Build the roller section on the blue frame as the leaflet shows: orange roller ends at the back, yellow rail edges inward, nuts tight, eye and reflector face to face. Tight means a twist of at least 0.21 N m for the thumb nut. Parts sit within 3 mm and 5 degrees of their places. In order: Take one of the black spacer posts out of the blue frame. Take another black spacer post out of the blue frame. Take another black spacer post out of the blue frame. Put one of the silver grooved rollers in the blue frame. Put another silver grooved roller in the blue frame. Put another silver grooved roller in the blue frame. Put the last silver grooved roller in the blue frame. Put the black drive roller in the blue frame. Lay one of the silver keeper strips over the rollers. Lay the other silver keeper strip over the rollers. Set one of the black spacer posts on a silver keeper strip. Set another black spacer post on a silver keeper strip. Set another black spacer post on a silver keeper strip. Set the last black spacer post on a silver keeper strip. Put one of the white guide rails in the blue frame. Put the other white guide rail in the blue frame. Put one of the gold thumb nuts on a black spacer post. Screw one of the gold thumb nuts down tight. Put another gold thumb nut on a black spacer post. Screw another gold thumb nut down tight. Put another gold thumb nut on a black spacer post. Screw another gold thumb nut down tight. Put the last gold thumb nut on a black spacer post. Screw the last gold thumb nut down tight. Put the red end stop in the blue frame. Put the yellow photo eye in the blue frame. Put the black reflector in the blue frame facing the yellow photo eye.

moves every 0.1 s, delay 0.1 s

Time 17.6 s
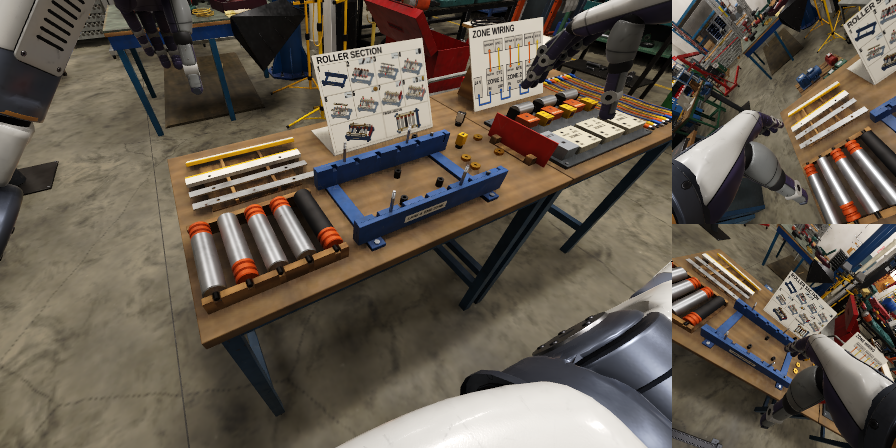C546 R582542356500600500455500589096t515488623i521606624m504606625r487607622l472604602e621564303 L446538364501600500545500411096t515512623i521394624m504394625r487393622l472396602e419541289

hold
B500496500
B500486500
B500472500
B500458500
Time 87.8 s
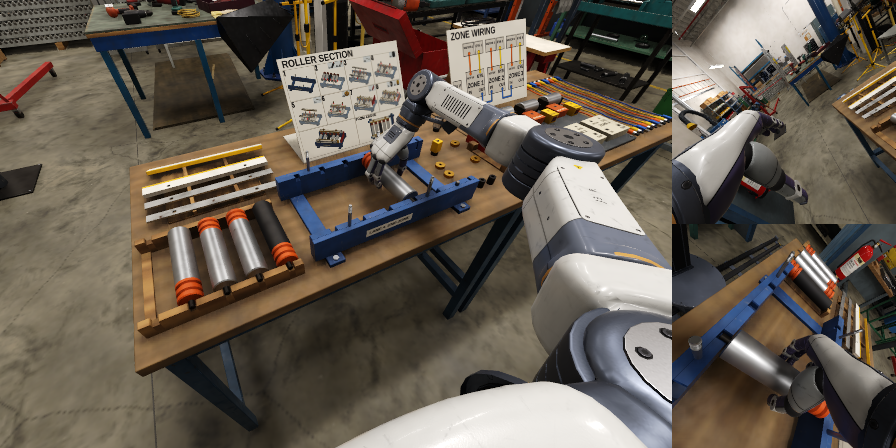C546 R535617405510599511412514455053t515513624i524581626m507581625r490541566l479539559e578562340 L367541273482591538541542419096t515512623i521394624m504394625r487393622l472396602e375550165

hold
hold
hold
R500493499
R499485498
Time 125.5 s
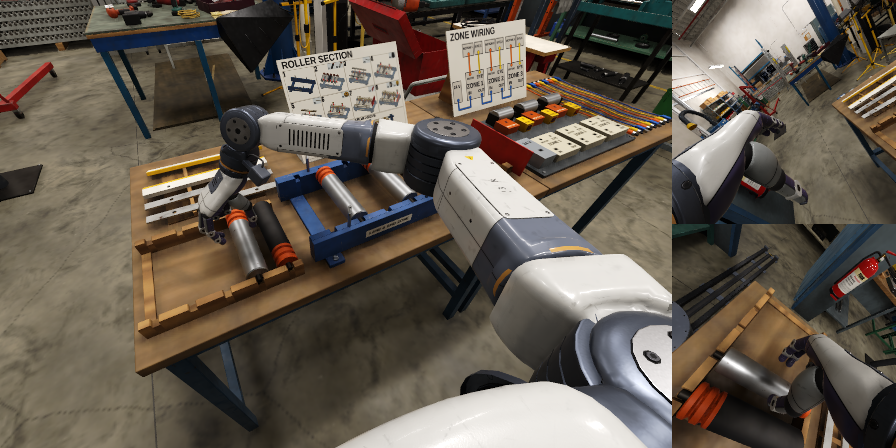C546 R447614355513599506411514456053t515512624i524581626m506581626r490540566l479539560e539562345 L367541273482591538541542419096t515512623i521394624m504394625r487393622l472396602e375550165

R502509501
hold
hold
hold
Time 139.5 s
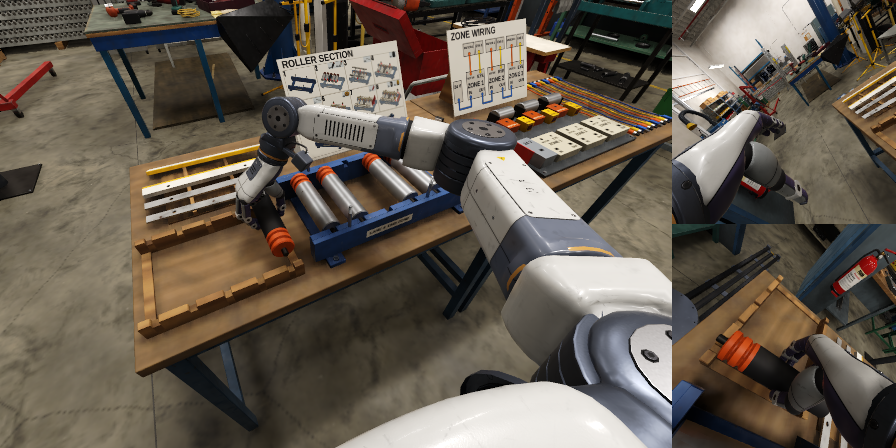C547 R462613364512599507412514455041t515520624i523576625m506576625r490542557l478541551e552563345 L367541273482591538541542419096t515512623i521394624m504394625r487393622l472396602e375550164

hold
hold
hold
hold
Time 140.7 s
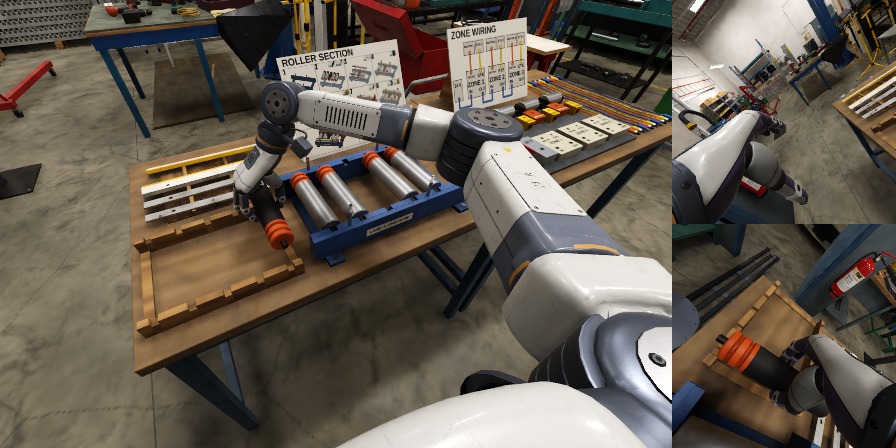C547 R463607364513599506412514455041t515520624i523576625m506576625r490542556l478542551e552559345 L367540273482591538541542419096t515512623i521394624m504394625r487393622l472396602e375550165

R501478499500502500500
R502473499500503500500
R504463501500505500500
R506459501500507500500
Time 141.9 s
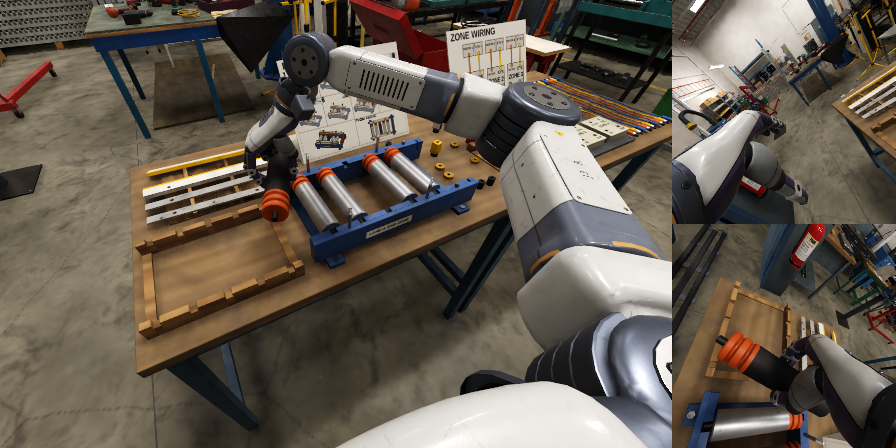C547 R471588366512599501401513494041t514520624i523576625m506576625r490543556l478542551e566549344 L367542273482591538541542419096t515512623i521394624m504394625r487393622l472396602e376550163

R514497503501519501500
R513493506501520501500
R513495505500520501500
R513495506500520501500
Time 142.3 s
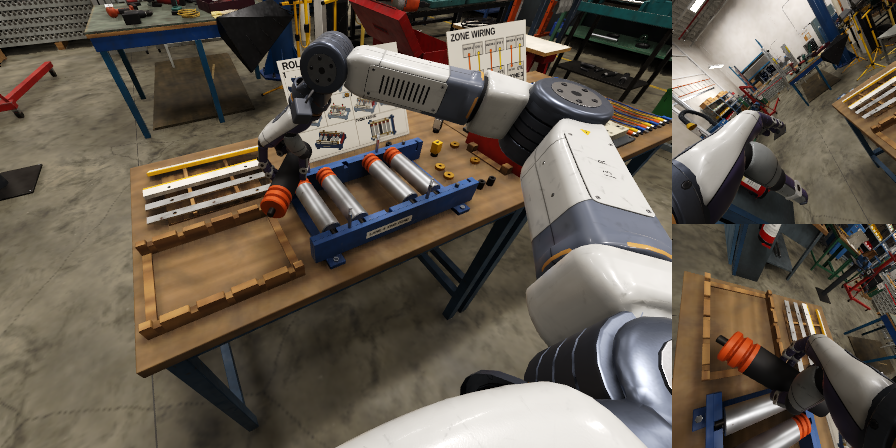C547 R476587368511599499403511520041t514520624i523576625m506576625r490543556l478542551e573548342 L367542273482591538541542419096t515512623i521394624m504394625r487393622l472396602e375551164

R512495505501519501500
R512495505501519501500
R512495504501520501500e510494495
R513495504500520501500 Le500499500
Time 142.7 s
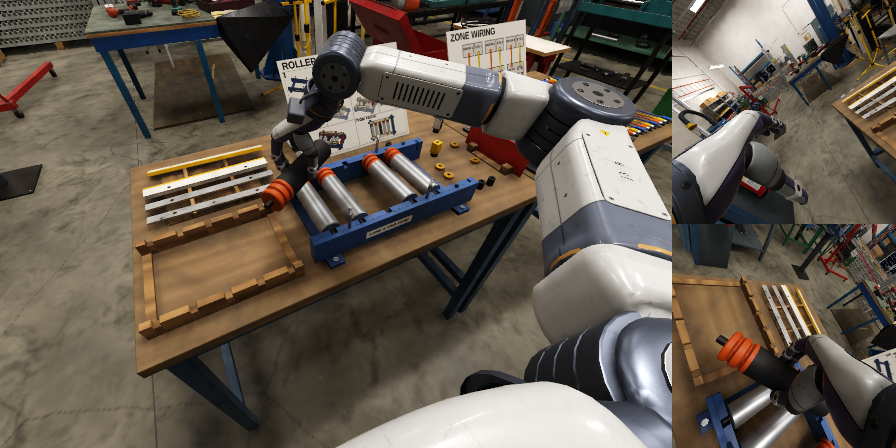C547 R481587371509600496412510546041t514520624i523576625m506576625r490543556l478542551e578547340 L367542273482591538541542419096t515512623i521394624m504394625r487393622l472396602e375551164

R514495504500520500500
R514494505501519500500t505540484m500478492
R514497505501519501500
R513496506501519501500
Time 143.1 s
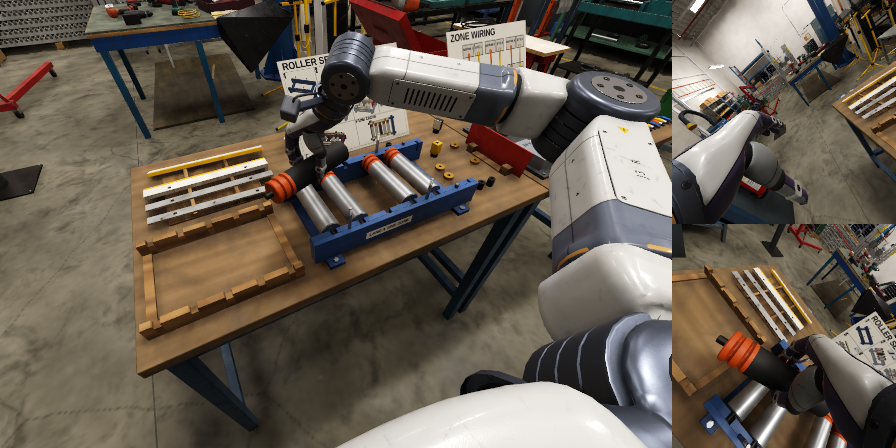C547 R487587373507600494430509571041t514520624i523576625m506576625r490543556l478542551e582545338 L367542273482591538541542419096t515512623i521394624m504394625r487393622l472396602e375551164

R512496505500520501500
R512495506501520500500
R512495506501520500500
R511496505501518500500
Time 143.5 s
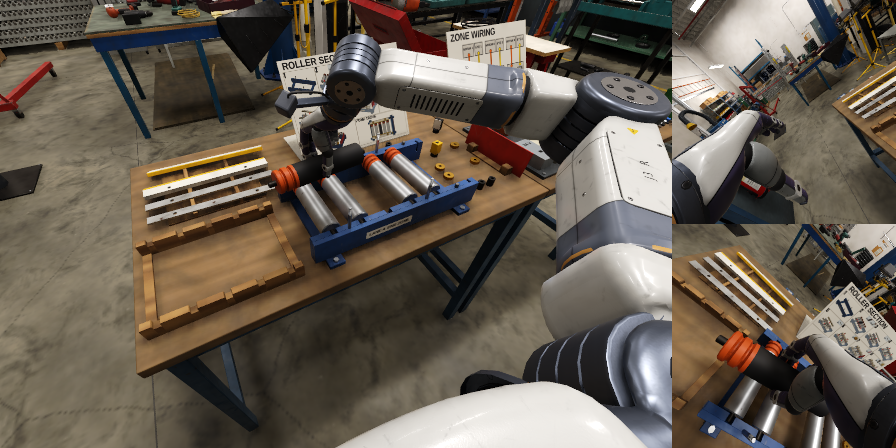C547 R492587376504600494451507587041t514520624i523576625m506576625r490543556l478542551e583545337 L367542273482591538541542419096t515512623i521394624m504394625r487393622l472396602e375551164

R507497503501512500500
hold
hold
hold
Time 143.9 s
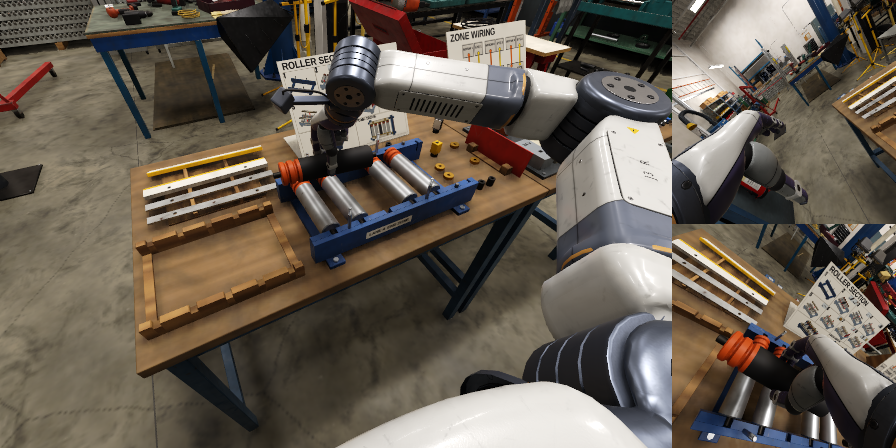C547 R495587378502600494467506594041t514520624i523576625m506576625r490543556l478542551e583545337 L367542273482591538541542419096t515512623i521394624m504394625r487393622l472396602e375551164

hold
R504496502500507500500
R508496506501515500500
R511496508501520500500
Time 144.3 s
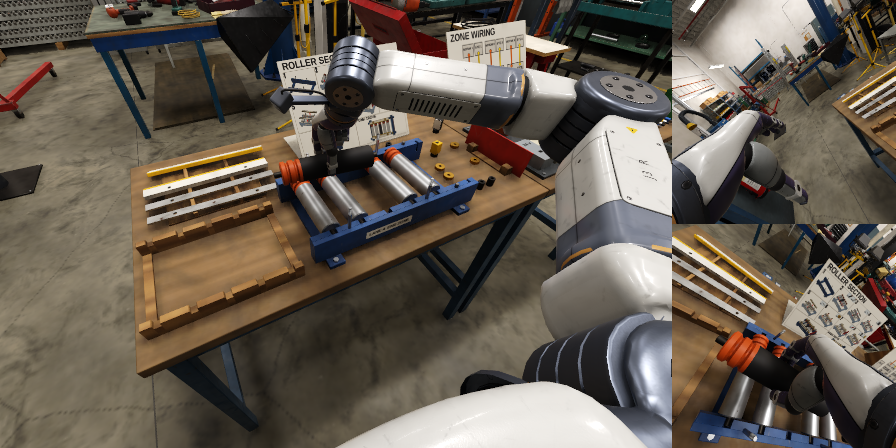C547 R496587378502600494473506596041t514520624i523576625m506576625r490543556l478542551e583544337 L367542273482591538541542419096t515512623i521394624m504394625r487393622l472396602e375551164

R511496508501520499500
R511496508501520499500
R511496507502519499500e494495502
R511495508502519500500
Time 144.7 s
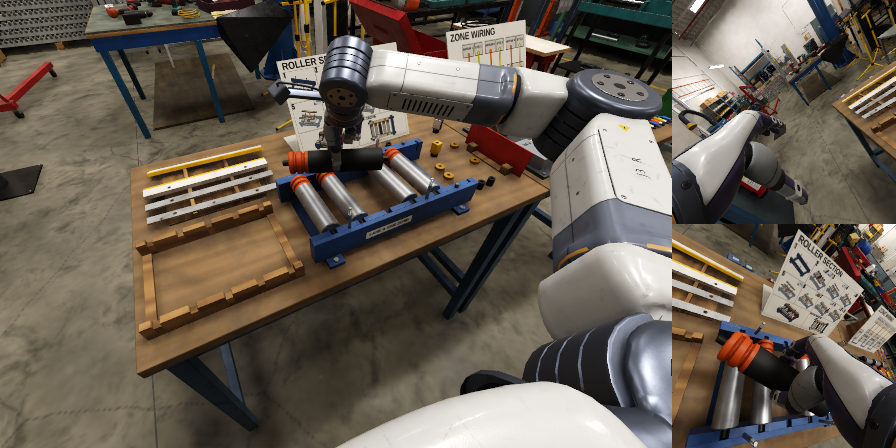C547 R500587382501600495500505600041t514520624i523576625m506576625r490543556l478542551e581544338 L367542273482591538541542419096t515512623i521394624m504394625r487393622l472396602e375551164

R512495508502520500500
R511496508501520499500
R511497507501520499500
R510497507501519499500
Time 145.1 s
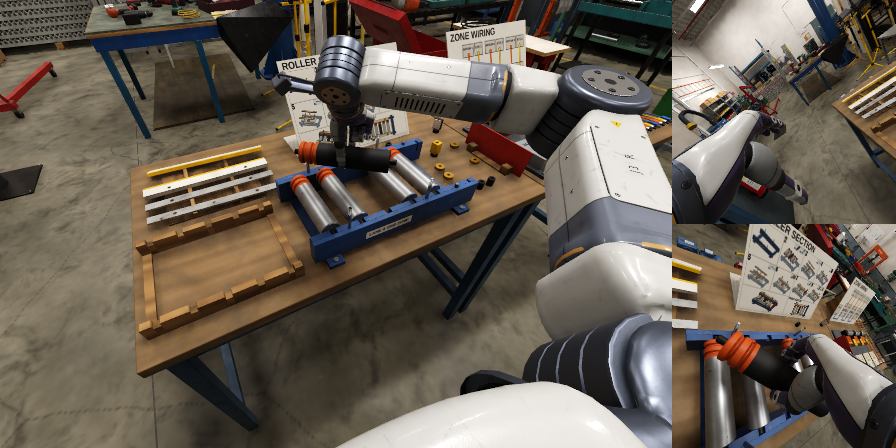C547 R504587385501600496524503597041t514520624i523576625m506576625r490543556l478542551e578543339 L367542273482591538541542419096t515512623i521394624m504394625r487393622l472396602e375551164

R511496508502520499500e491497503
R510496508502519499500
R511496509502520500500
R511497508501519500500
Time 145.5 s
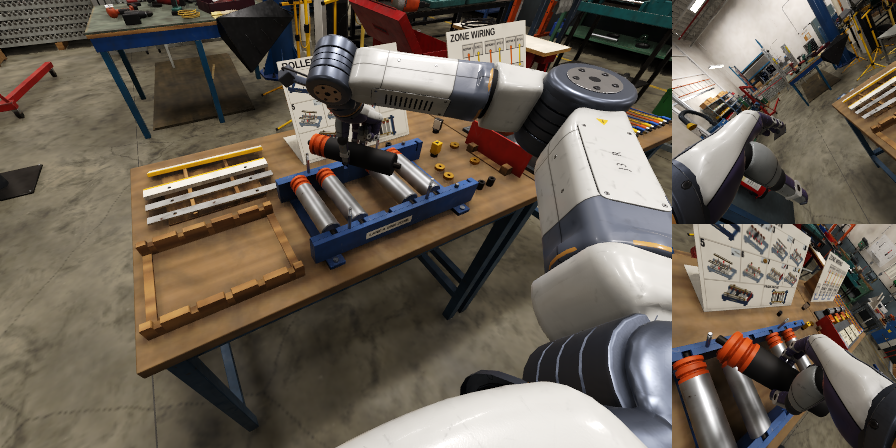C547 R509587389501600498551501586041t514520624i523576625m506576625r490543556l478542551e575543340 L367542273482591538541542419096t515512623i521394624m504394625r487393622l472396602e375551164

R510497508501520500500e489497503
R510496507501519499500e489492502
R511495507501519499500e489488501
R511495507501519499500e489486501
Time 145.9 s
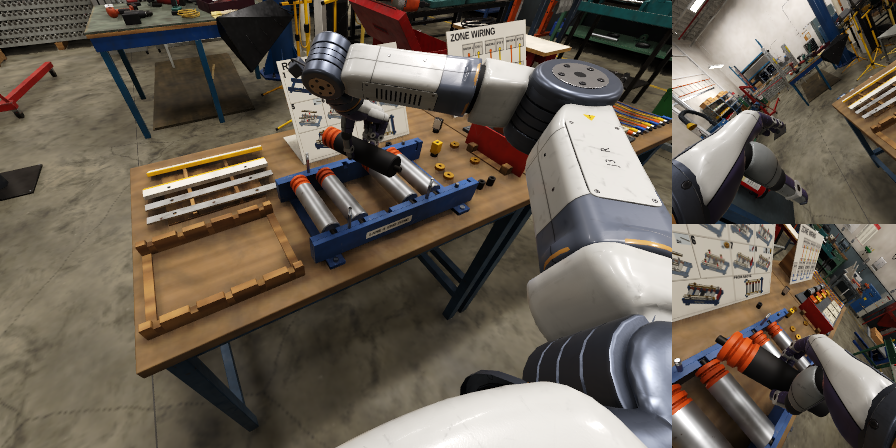C547 R513587393501600499573500569041t514520624i523576625m506576625r490543556l478542551e571542341 L367542273482591538541542419096t515512623i521394624m504394625r487393622l472396602e375551164

R511498507502519499500e489487501
R509509506502517499500e489490501
R508522505501514500500e491498501
R504532503 Le500500500
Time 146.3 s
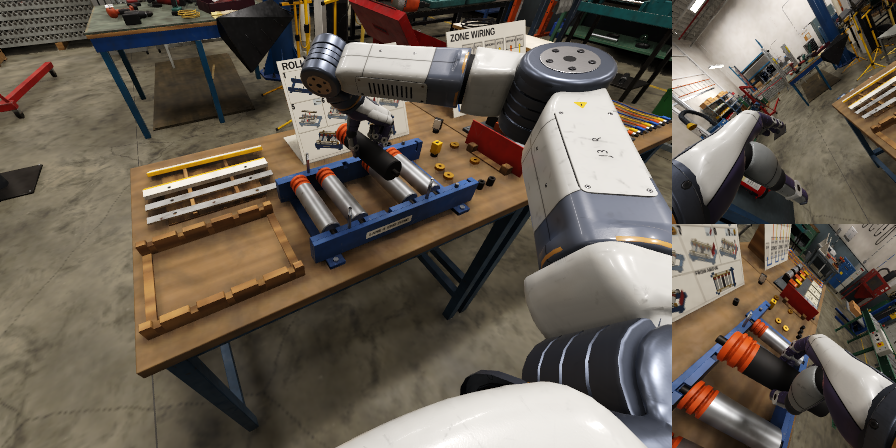C547 R517591396502600501587498549041t514520624i523576625m506576625r490543556l478542551e567538342 L367542273482591538541542419096t515512623i521394624m504394625r487393622l472396602e375551164

R502536501500503500500
R500533499
R501527498
R500517498
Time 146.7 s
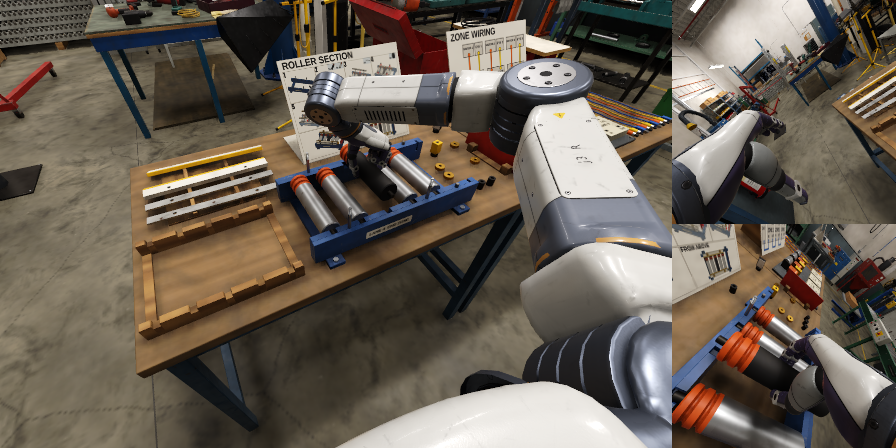C547 R518606397501600500590499544041t514520624i523576625m506576625r490543556l478542551e565543343 L367542273482591538541542419096t515512623i521394624m504394625r487393622l472396602e375551164

R500511497
hold
R500498498
hold
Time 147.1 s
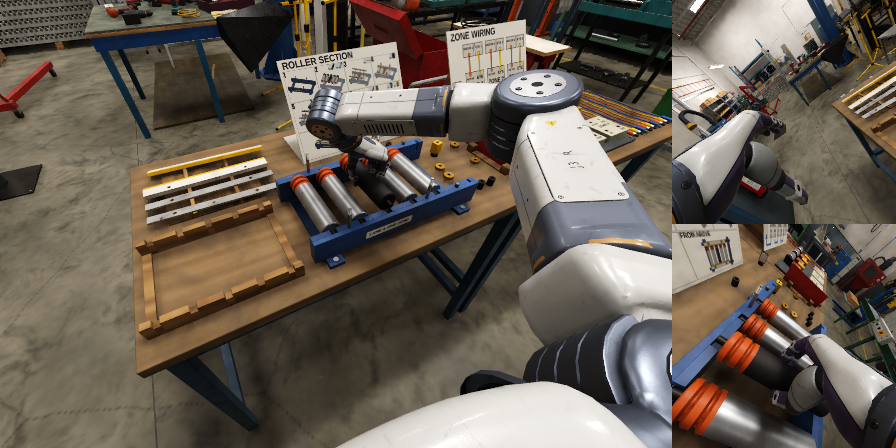C547 R518611396501600500590499545041t514520624i523576625m506576625r490543556l478542551e565546343 L367542273482591538541542419096t515512623i521394624m504394625r487393622l472396602e375551164

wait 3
R500495499
hold
hold
R499498499
R498501500501500500500
R498503500
R499503500502500500500
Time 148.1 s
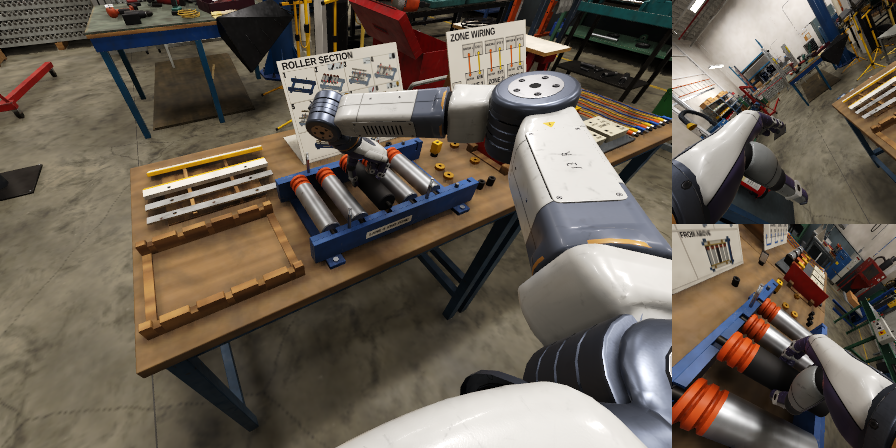C547 R518612397501600501590498544041t514520624i523576625m506576625r490543556l478542551e564546344 L367542273482591538541542419096t515512623i521394624m504394625r487393622l472396602e375551164

hold
hold
hold
R500498499
R500501499
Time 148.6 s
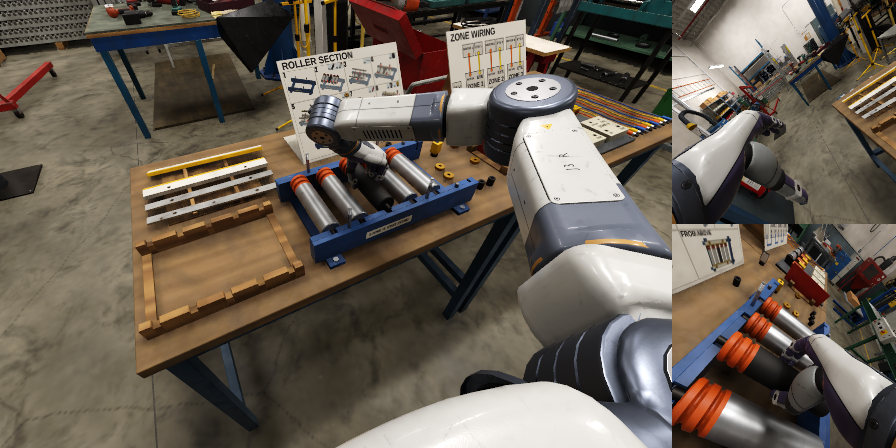C547 R518614397501600502590498544041t514520624i523576625m506576625r490543556l478542551e564547344 L367542273482591538541542419096t515512623i521394624m504394625r487393622l472396602e375551164

R501503499
R501503498
R500503498e498500500
R499502498 Le500500500
